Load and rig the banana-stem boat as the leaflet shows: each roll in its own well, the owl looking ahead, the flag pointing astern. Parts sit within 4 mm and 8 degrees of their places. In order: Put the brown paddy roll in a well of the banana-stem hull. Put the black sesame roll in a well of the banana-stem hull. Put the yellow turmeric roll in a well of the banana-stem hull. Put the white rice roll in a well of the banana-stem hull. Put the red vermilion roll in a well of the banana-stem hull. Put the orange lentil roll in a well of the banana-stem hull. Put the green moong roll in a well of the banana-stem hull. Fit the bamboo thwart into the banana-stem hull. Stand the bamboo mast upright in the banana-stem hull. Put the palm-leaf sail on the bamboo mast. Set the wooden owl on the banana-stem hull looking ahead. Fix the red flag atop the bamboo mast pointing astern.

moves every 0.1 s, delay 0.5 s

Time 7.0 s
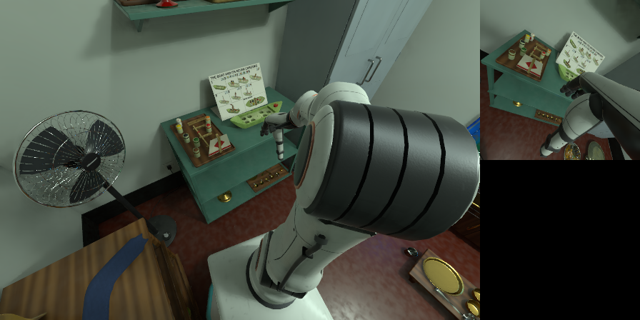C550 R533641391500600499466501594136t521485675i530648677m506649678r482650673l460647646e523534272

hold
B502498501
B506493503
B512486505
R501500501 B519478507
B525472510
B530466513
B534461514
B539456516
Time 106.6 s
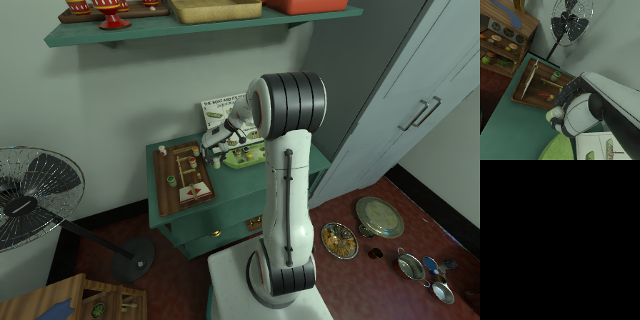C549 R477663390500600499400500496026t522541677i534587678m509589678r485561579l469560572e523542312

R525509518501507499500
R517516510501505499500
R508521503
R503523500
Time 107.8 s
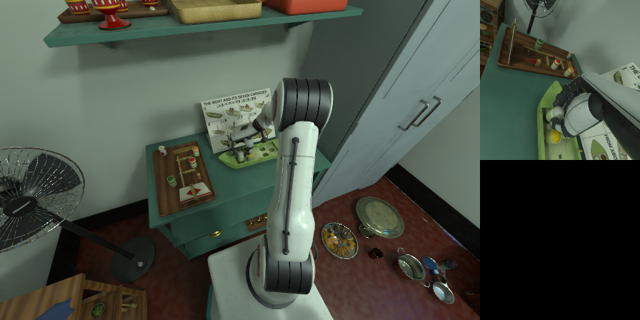C549 R504676409501600499403501523026t522541677i534587678m509589678r485561579l469560572e533551325

hold
R500500498
R501501498
R501502498
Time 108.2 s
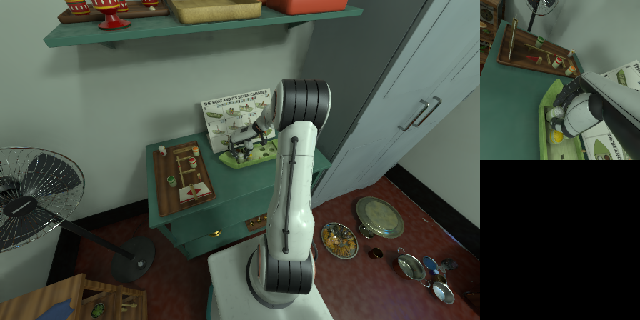C549 R504678409501600499403501523026t521541677i534588678m509589678r485561579l469560572e533552326

R501502498
R501502498
R500502499
hold
hold
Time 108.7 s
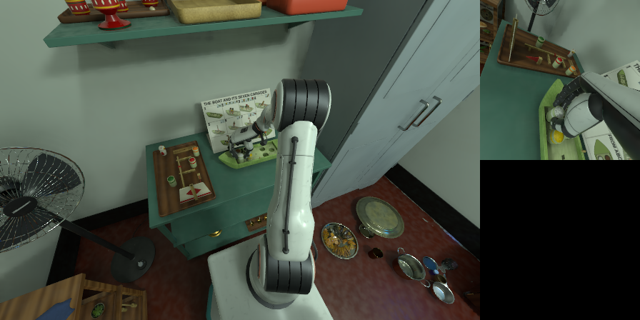C549 R504678409501600499403501523026t521542676i534588678m509589678r485561579l469560572e533552326

hold
hold
hold
R501501499
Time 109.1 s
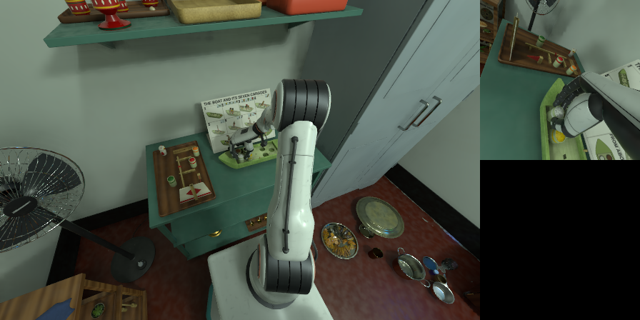C549 R505680409501600499403501523026t521542676i534588678m509589678r485561579l469560572e533552327

R501503499
R500503499
R500502499
hold
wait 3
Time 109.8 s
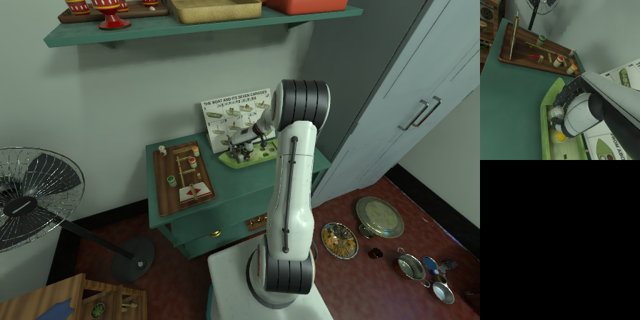C549 R505681409501600499403501523026t521542676i534588678m509589678r485561579l469560572e533552327

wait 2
R499498499
hold
R500499499
hold
Rt500507498i499495499
Rt500502500i500498500m500499500
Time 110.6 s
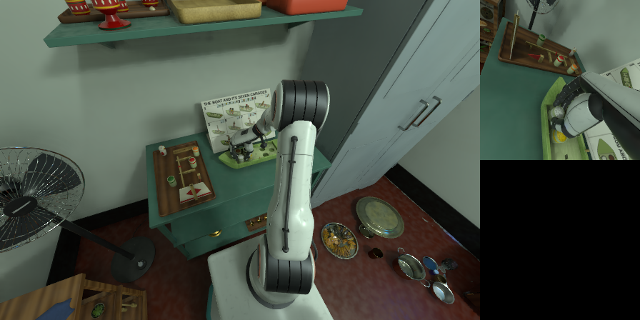C549 R505681409501600499403501523026t521542676i534588678m509589678r485561579l469560572e533553328

Rt500499500i500501500m500501500
Rt500499500i500502500m500502500
Rt500499500i500503500m500502500
Rt500498500i500503500m500503500
Rt500497500i500503500m500503500
hold
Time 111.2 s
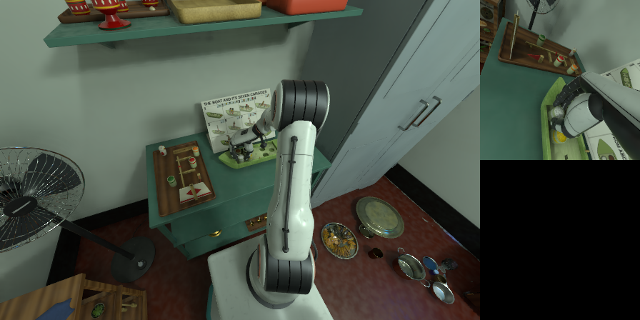C549 R505681409501600499403501523027t521541676i534588679m509589678r485561579l469560572e533553327

Rt501500500i500503500r500498503l501498503
Rt500502500
Rt500502500i500503500r500499502l500499502
Rr500500501l500500501
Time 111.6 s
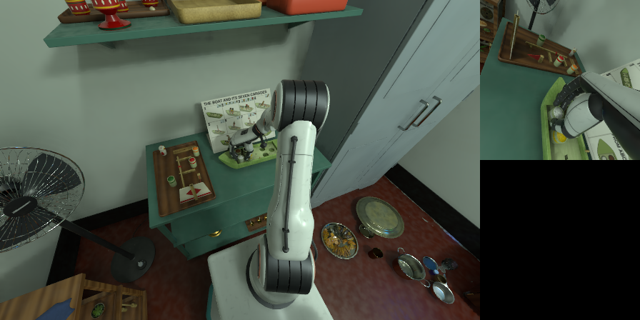C549 R505681409501600499403501523033t521538677i534591679m509593679r485561579l469560572e533553327

R500499499
R500496499i500502500
R500491499
R500488500
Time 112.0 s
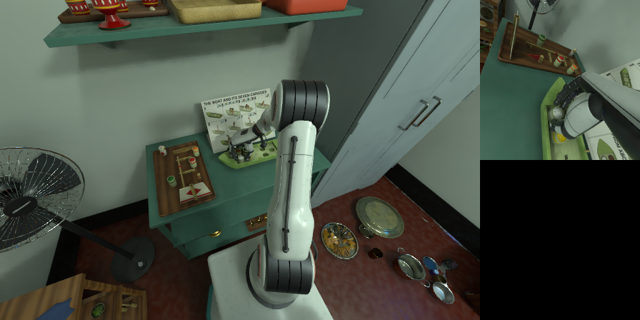C549 R505681409501600499403501523035t521537677i534593679m509594679r485559582l469558575e533553327

R501487500i500499500r500500502l501499502
R501485500r500500504
R501484499i500498500m500500499r500500505l500499502
R500490499r500501505l500500502
R500496499r500500503l500500502
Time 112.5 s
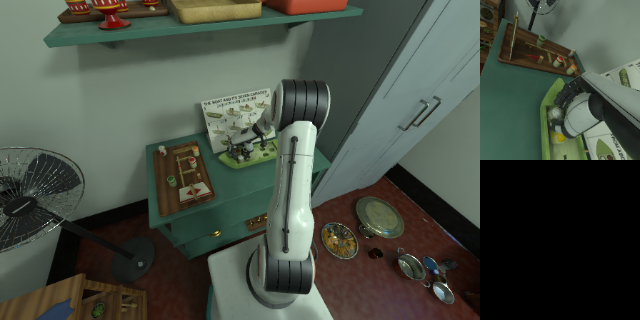C549 R504679409501600499403501523036t521538677i534596678m509594679r486559583l469558575e533551326

Rr500500503l501500502
Rr500499502l501500502
R500498499t500498500i500503500m500502500r500499502l500500502
R501491499t500496500i500504500m500504500l500500502
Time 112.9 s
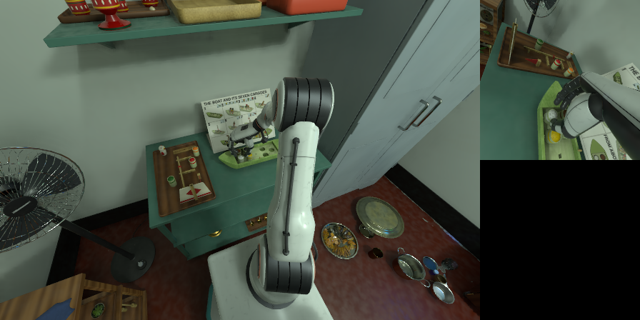C549 R505674409501600499403501523035t521539677i534595678m509594678r486559587l469557578e533550324

R500484499r500499502l500500502
R494481499500501500500
R485484498500502500500r500499501l501499502
R472489497500503500500
R461496496500503500500
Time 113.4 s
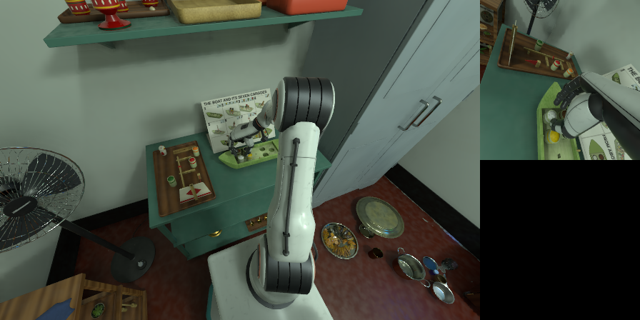C549 R505672409501600499403501523037t521538677i534596678m509595678r486559592l469557581e532549323

R456499497500504500500
R457499497500504500500
R455500496501504501500
R454501495501505501500
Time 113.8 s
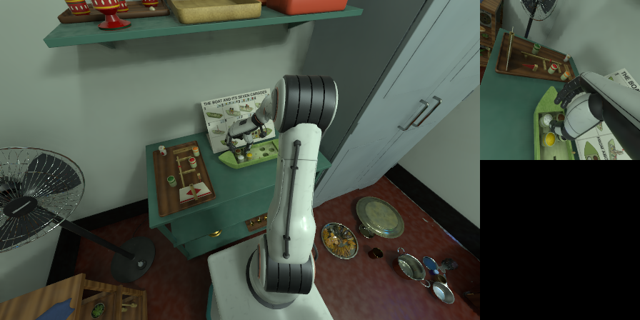C549 R502666409501600499403501524042t521535677i534598678m509598678r486558594l469557583e531547320

R455501495501505501500
R455500495501504501500
R456500495501504501500
R456500496501505501500
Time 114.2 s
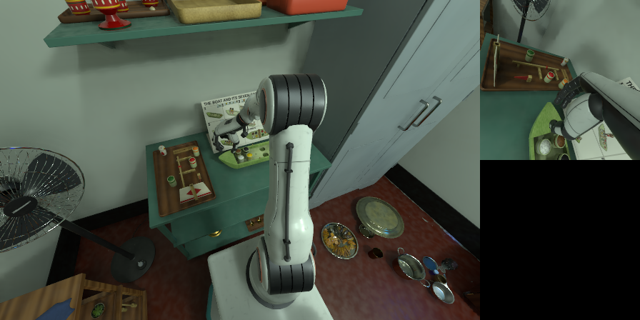C549 R482665408501600498405502530042t521535677i534598678m509598678r486557594l470556584e523546318

R456500496501505501500
R459501497501504501500
R466506497501503501500
R477513498501502501500
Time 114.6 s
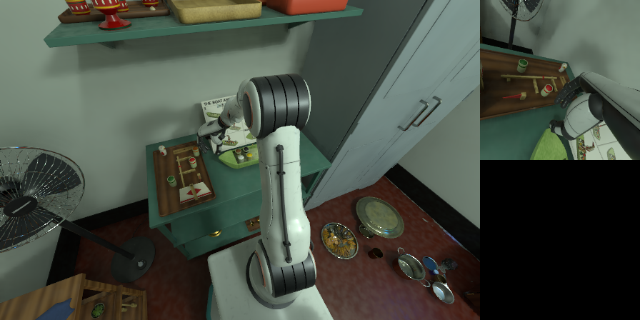C549 R464666406501600498407502536042t521535677i534598678m509598678r486557594l470556584e518546317

R487520499
R496523500
R500523499
R500520499
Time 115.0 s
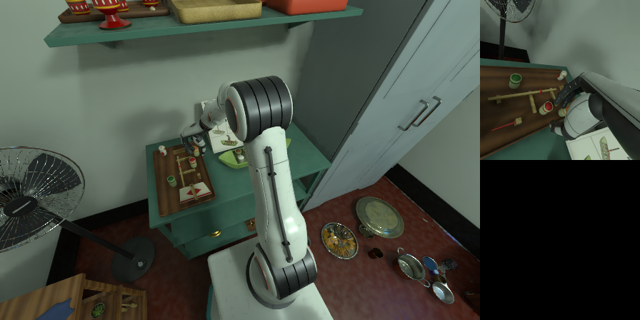C549 R445666405501600498409502542042t521535677i534598678m509598678r486557594l470556584e510547317

R500515499
R501511499
hold
hold
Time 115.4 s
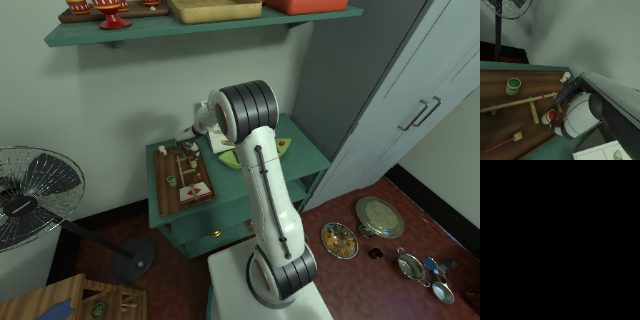C549 R438675404501600498410502544042t521535677i534598678m509598678r486557594l470556584e506551320

R501499500
hold
hold
hold
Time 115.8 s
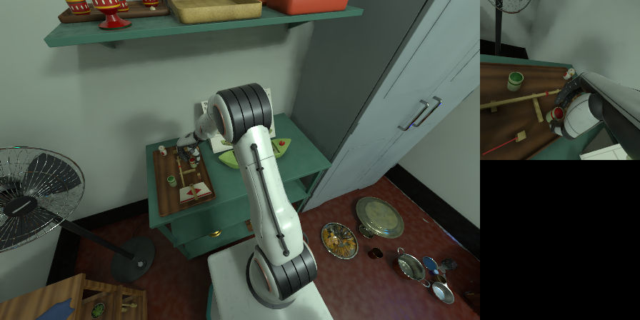C549 R438682404500600499410501544042t521535677i534598678m509598678r486557594l470556584e504553323

Rt500505500i500493500m500495500
hold
Rt500505500i500493499m500495500
Rt500504500i500493499m500495500
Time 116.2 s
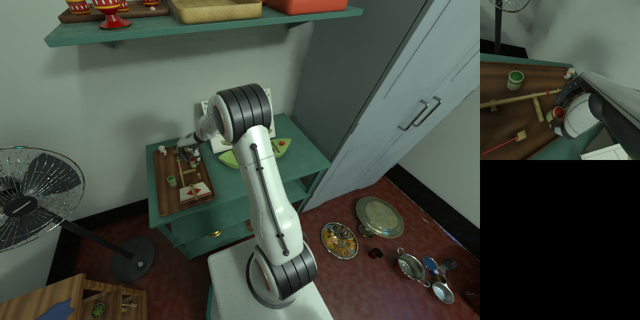C549 R438683404500600499410501544042t521535677i534598678m509598678r486557594l470556584e504554323

Rt500504500i500494500m500495500
Rt500499500i500499500m500495500
Rt500503499m500500499
Rt501508498i499499499m500499499r500500498l500500498
Rt501509498i499497499r500500496l501500496
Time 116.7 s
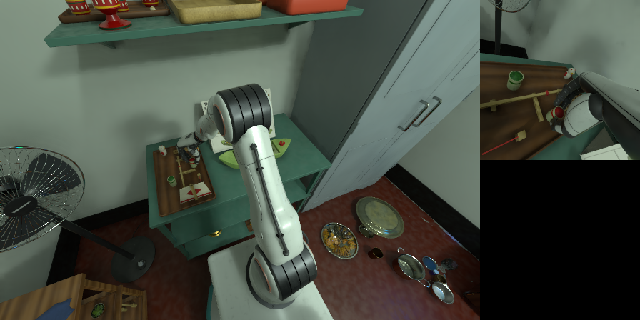C549 R438682404500600499410501544030t521540677i534590678m509593678r486557594l470556584e504554323

Rm500497499r500500496l501501496
Rt500506499m500496499r500500496l501501496
R501495499i499496499r500500496l501501497
R500487499t500507499r500501496l500501497
